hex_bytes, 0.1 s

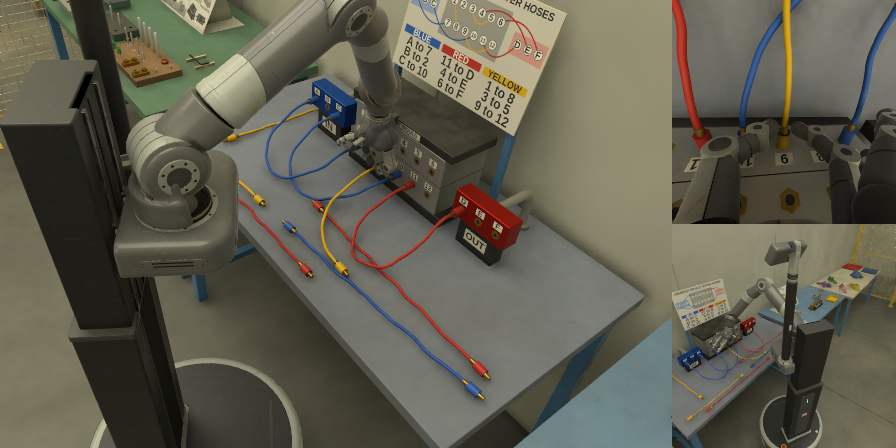R 157 936 1284, 7 97 23, -62 -14 77, 15, tips 0 -19 175, 30 120 161, 0 20 177, -30 119 162. Base. Camera 1026, 3 67 74, 100 -5 0

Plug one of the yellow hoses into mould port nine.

80C8047D3800800800BBF800800800800800800800800800800800800800800800
